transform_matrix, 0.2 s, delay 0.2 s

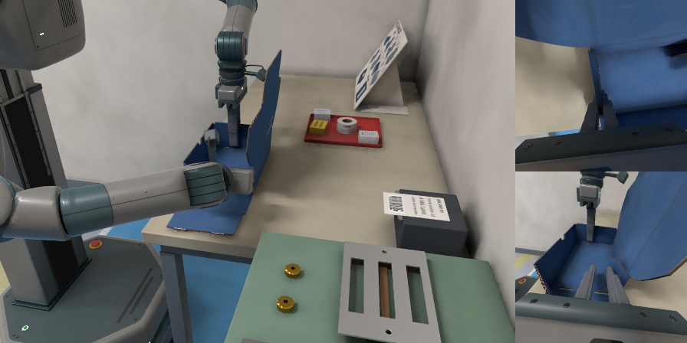R 575 -84 820, -2 91 -42, 100 1 -3, 26. L 518 113 806, 0 0 -100, 1 -100 0, 9. Base. Camera 806 -909 1313, -19 85 -50, 98 21 -1
right matrix: 0.019 1.000 -0.020 0.575 0.420 0.010 0.907 -0.084 0.907 -0.025 -0.420 0.820; gripper: 0.026
left matrix: 1.000 0.006 -0.002 0.518 0.006 -1.000 -0.001 0.113 -0.002 0.001 -1.000 0.806; gripper: 0.009
base: 0.000 0.000 0.000

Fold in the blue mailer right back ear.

right matrix: 0.019 1.000 -0.020 0.556 0.420 0.010 0.907 -0.105 0.907 -0.026 -0.420 0.820; gripper: 0.010
left matrix: 1.000 0.003 -0.002 0.517 0.003 -1.000 -0.003 0.113 -0.002 0.003 -1.000 0.804; gripper: 0.004
